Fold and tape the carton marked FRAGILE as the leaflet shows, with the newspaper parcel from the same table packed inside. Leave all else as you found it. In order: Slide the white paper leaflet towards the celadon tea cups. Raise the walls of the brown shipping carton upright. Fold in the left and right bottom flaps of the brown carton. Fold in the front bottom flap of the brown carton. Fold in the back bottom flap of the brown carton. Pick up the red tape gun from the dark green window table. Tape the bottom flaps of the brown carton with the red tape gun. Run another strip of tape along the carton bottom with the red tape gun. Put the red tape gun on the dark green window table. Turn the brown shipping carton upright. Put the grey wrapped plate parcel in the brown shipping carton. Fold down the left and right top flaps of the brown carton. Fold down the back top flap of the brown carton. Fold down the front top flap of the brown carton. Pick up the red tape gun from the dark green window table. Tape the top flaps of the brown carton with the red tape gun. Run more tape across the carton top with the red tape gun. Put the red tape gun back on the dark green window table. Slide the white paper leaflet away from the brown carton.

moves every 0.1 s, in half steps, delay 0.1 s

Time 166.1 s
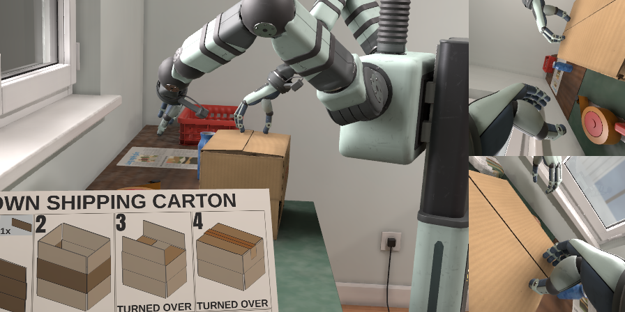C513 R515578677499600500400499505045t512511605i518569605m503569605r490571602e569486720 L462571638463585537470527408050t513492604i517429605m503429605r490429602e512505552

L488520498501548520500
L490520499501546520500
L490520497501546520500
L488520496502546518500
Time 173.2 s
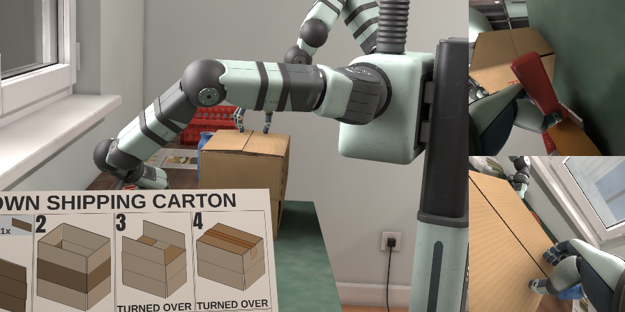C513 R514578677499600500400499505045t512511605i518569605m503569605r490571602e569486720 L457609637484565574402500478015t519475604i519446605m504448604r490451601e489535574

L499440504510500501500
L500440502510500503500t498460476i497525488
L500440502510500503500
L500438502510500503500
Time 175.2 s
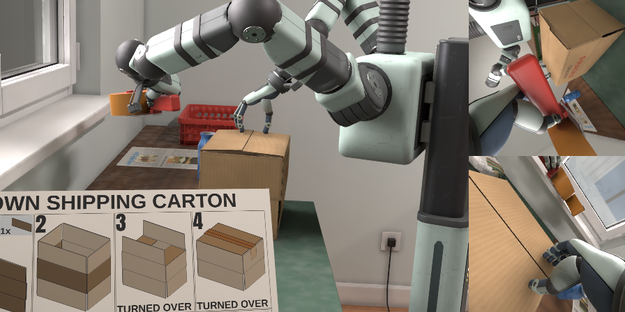C513 R514578677499600500400499505046t512511605i518569605m503569605r490571602e569486720 L460556633466556576409501459016t515475604i519447605m504447605r490449602e508506556

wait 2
Lt497461477m500512494
R501508504
R499508504 B499499502
R498508504500502500500 B498497504
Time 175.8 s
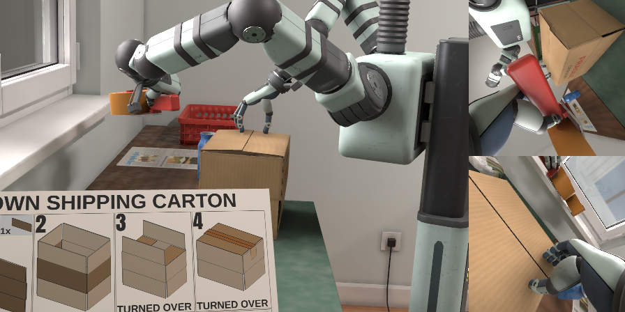C513 R514578677499600500400499505046t512511605i518569605m503569605r490571602e569486720 L460556633466556576409501459016t514475604i519447605m503447605r490449602e509506556

R497508506 B497496505
R495506505500502498500 B496495506
R493506507500504498500 B495494507
R491508507500504500500 B494493509
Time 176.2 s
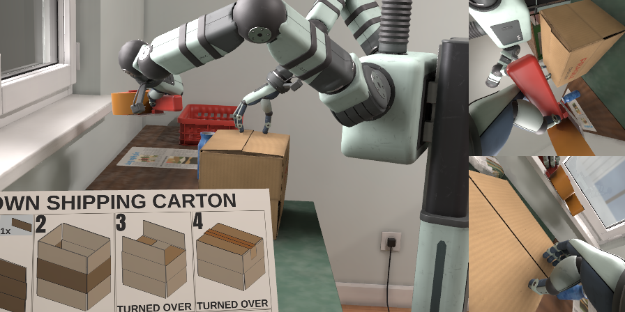C513 R514578677499600500400499505046t512511605i518569605m503570605r490571602e569486720 L462556631465556575410501457016t514475604i519447605m503447605r490449602e512506555

R491508509500504500500 B493493510
R491506509500504500500 B493492511
R489506509500506500500 B492491511
R487508508500506498500 B492490512
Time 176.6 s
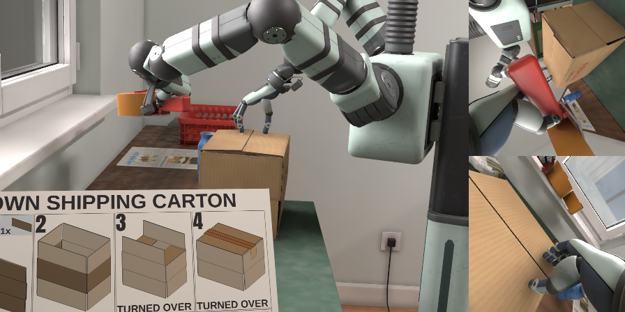C513 R514578677499600500400499505046t513511605i518569605m503570605r490571602e569487721 L466556629463556574411501454016t514475604i519447605m503447605r490448602e519506554

R487508510500506498500 B491490514
R484508512500506500500 B491489515
R485508510500506500500 L502498502 B490488515
R487506510500506500500 B490488516
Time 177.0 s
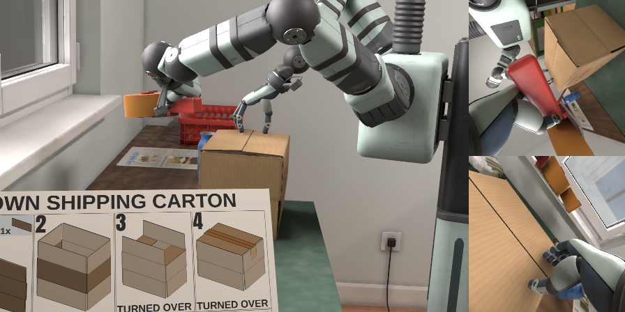C513 R514578677499600500400499505046t512510605i518569605m503569605r490571602e570488721 L472556626460556572413501451016t514475604i519447605m503447605r490448602e529506554

R488506513500508500500 B489488516
R486506512502508500500 Lt498461477m501513493r501506498 B489487516
R486506512502506500500 B489487516
R484506512500506500500 B489488517
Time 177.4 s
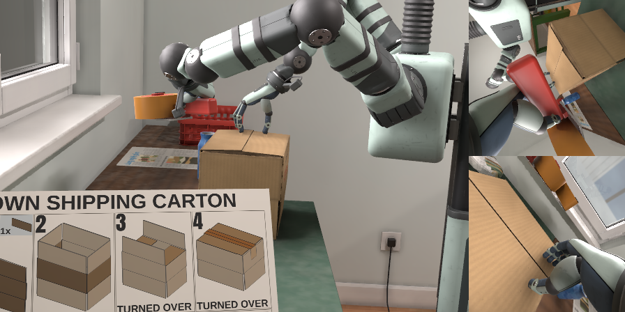C513 R514578677499600500400499505046t513511605i518569605m504570605r490571602e571488722 L479556623456556570415501447016t514475604i519447605m503447605r490448602e540506553

R484508512500508498500 B489488517
R484508512502508498500 B490487516
R486508512500508500500 B490487516
R486508514500506500500 B490488516
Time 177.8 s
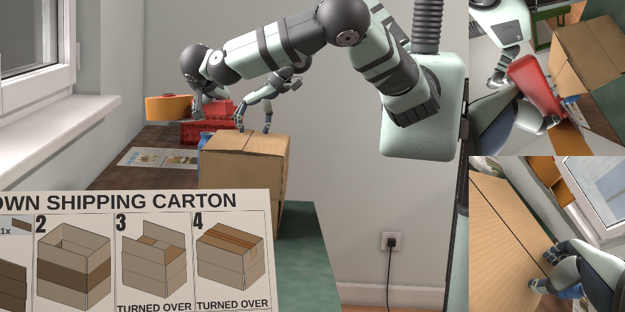C513 R514578677499600500400499505046t514511605i518569605m504570605r490571602e572489722 L486556620453556568418501442016t513475604i519447605m503447605r490448602e550506554

R486506512500506500500 B490489515
R487506510502506498500 B490489514
R487508510502506498500 B490489514
R489508511500506500500 B491490514
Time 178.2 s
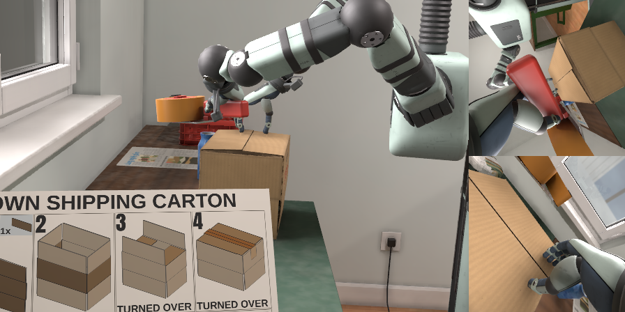C513 R515578677499600500400499505046t514511605i518570605m504570605r490571602e573490723 L493556618450556566421501439016t513475604i519447605m503447605r490448602e560506554

R491508511500506500500 B492491512
R491508509 B493491511
R493508509502504498500 B494492510
R495508509500504498500 B494493509
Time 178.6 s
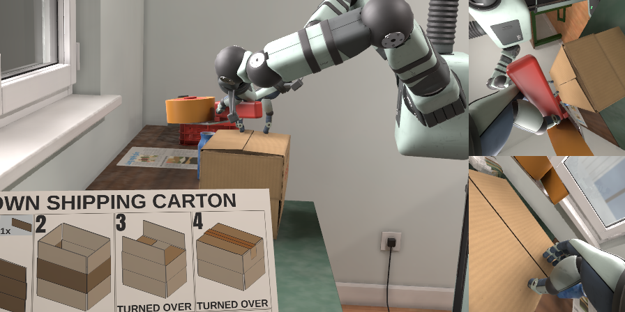C513 R515578677499600500400499505046t514511605i518570605m504570605r490571602e573491723 L499556616447556564423501436016t513475604i519447605m503447605r490448602e567506555

R495508509500504500500 B495494508
R497508510 B496495507
R499508508502502500500 Li498525487 B496496505
R499508506 B497497504
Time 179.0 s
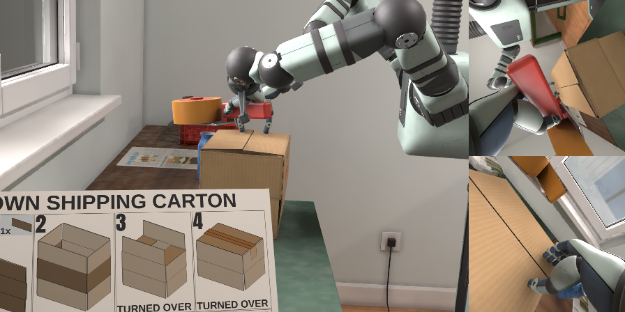C513 R515578678499600500400499505046t514511605i518570605m504570605r490571602e573491723 L502556615446556562425501434016t513475604i519447605m503447605r490448602e572506556

R501508506500502498500
Li500524489
hold
hold
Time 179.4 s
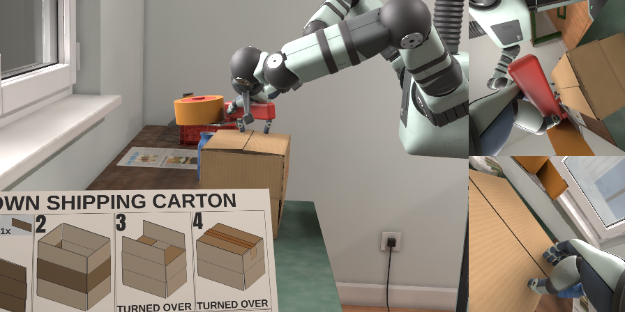C513 R515578678499600500400499505046t514510605i518570605m504570605r490571602e573491723 L503556615445556562425501434016t513475604i517447605m503447604r490448602e572506556

hold
R504502502500500500500 L507484511493476493500
R504506502 L508474515484450484500
R505510505 L510468515479440477500
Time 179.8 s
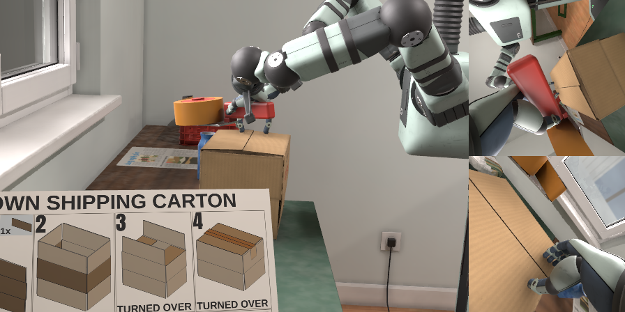C513 R514578677499600500400499506047t514510605i518569605m503569605r490571602e573491723 L503555616441561553434501425016t513475604i518447605m503447604r490448602e578498558

R505514505 L508472513477438473500
L502478512481442471500
L502480512487448474500e524454549
R503510504 L502480514489448474500e517440591
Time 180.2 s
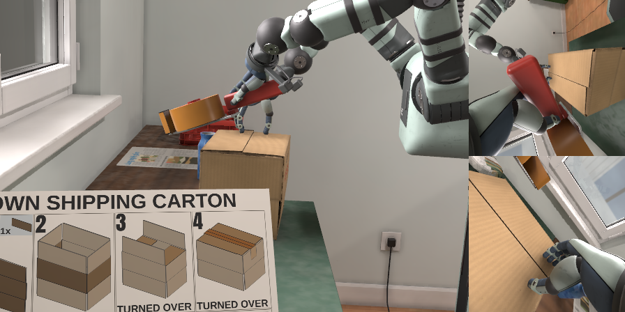C513 R515579677499600499400499506046t514510605i518569605m504569605r490571602e573492723 L503550617441580515473498404016t512475604i518447605m503447604r490448602e586485569

L502480516490442470500e513436623
L502480518492438469500e510454614
L502482514494436469500e509472590
L502484512496434469500
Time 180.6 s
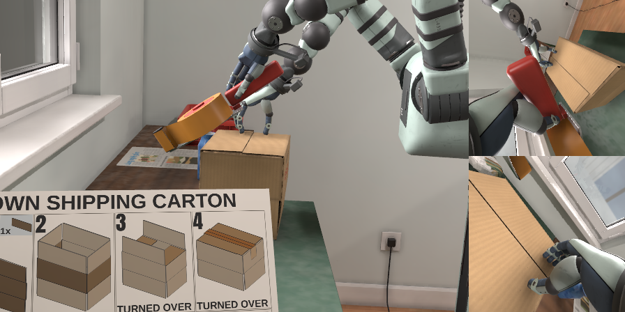C513 R515579678499600499400499506046t514510605i518569605m504569605r490571602e573492723 L503547619461591487516493402016t511475604i518447605m503447604r490447602e588474594

L500488512498434469500
L500488512502436472500
L500490512504436472500t503461478
L501476510504436472500
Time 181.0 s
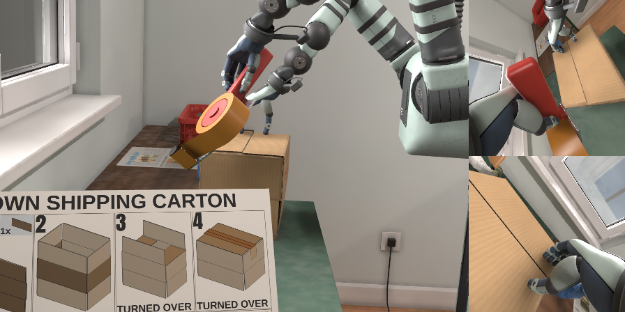C513 R515579677499600499400499506046t514510605i518569605m504569605r490571602e573492723 L503545620494597476558484420016t509475604i518448604m503447604r490446603e587473602

L501450510506438472500
L501436508507438475500
L501436506509438475500
L499444506509438477500t505460478r501509497
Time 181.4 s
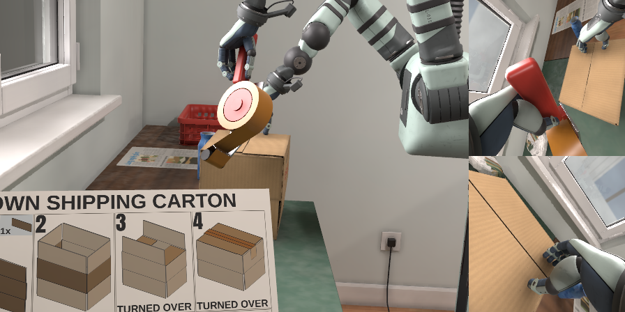C513 R515579677499600499400499506046t514510605i518569605m504569605r490571602e573492723 L504535622524596486584472453016t509476604i518448604m503447604r490446603e586474604

L499452506509438477500
L501464504511440477500
L503474504513440479500
L505482505514440482500t506460477m501513494
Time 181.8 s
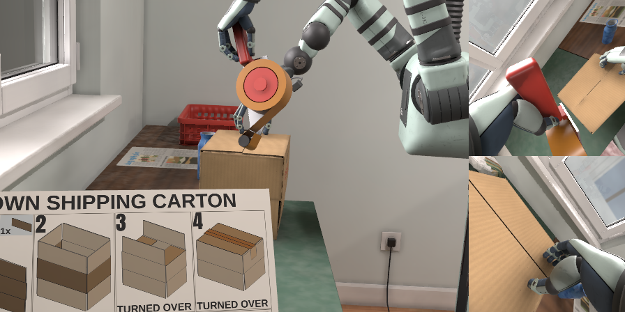C513 R515579677499600499400499506046t514510605i518569605m504569605r490571602e573492723 L504526622541590510591459492016t509476604i518448604m503447604r490446603e583475603

L507490505514440482500
L507496505516442482500
L507502505516442484500
L507506505516442484500t507460477
